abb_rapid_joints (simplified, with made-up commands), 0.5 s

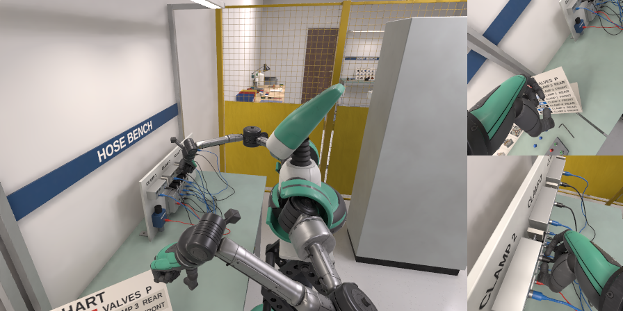R joints 96 47 -93 87 -119 90 -33, 611 -288 232, 47 22 -85, -8 -95 -29, 6, tips 16 32 106, 18 61 108, 6 45 63, -10 42 56, -22 42 51. L joints 113 114 -75 111 -69 91 158, 290 480 381, 0 0 -100, -90 43 0, 10, tips 18 -29 106, 18 -65 107, 6 -43 74, -10 -40 65, -21 -39 59. Torso joints 338. Base. Camera 85 887 886, 18 -90 -40, -98 -19 -1
T_ROB_R: MoveAbsJ [96.2,46.9,-93.4,86.6,-118.6,89.8,-32.8], v10, fine, tool0;
T_ROB_R: g_MoveTo 6.3;
T_ROB_R: Set_thumb [16.1,31.9,106.3];
T_ROB_R: Set_index [18.1,61.5,107.8];
T_ROB_R: Set_middle [6.5,44.9,62.9];
T_ROB_R: Set_ring [-9.9,42.4,55.9];
T_ROB_R: Set_little [-22.1,41.8,50.8];
T_ROB_L: MoveAbsJ [113.0,113.5,-74.7,111.2,-69.0,90.7,158.0], v10, fine, tool0;
T_ROB_L: g_MoveTo 10.3;
T_ROB_L: Set_thumb [17.6,-28.9,106.0];
T_ROB_L: Set_index [17.6,-65.5,107.5];
T_ROB_L: Set_middle [6.0,-43.1,74.2];
T_ROB_L: Set_ring [-9.6,-40.4,65.5];
T_ROB_L: Set_little [-21.1,-38.9,59.3];
Set_torso [337.6];
Set_base [0.0,0.0,0.0];

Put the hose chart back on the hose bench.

T_ROB_R: MoveAbsJ [96.7,48.2,-93.2,88.9,-118.4,90.8,-32.3], v20, fine, tool0;
T_ROB_R: g_MoveTo 10.6;
T_ROB_R: Set_thumb [17.2,28.7,106.0];
T_ROB_R: Set_index [17.1,65.5,107.8];
T_ROB_R: Set_middle [6.5,44.2,73.0];
T_ROB_R: Set_ring [-9.9,40.7,65.1];
T_ROB_R: Set_little [-21.0,39.6,58.5];
T_ROB_L: MoveAbsJ [113.1,113.6,-74.7,111.2,-69.0,90.8,158.0], v10, fine, tool0;
T_ROB_L: Set_thumb [17.2,-28.3,106.3];
T_ROB_L: Set_index [17.2,-65.8,107.3];
T_ROB_L: Set_middle [6.0,-43.2,74.4];
T_ROB_L: Set_ring [-9.6,-40.5,65.0];
T_ROB_L: Set_little [-20.9,-38.9,59.3];
Set_base [0.1,0.0,0.0];
